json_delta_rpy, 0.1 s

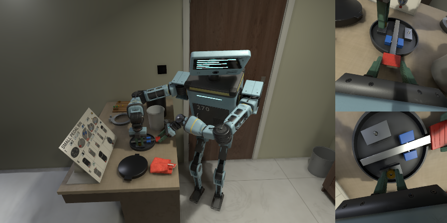R 488 -356 928, 0 0 -100, -49 87 0, 22. L 365 -271 917, 45 -62 -64, -81 -58 0, 49. Base. Camera 1295 359 1773, -75 -44 -50, -49 87 -5

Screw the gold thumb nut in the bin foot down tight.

{"right": {"rotation": {"roll": 0.1, "pitch": -0.1, "yaw": -12.8}, "grip": 0.00}, "left": {"grip": 0.36}}
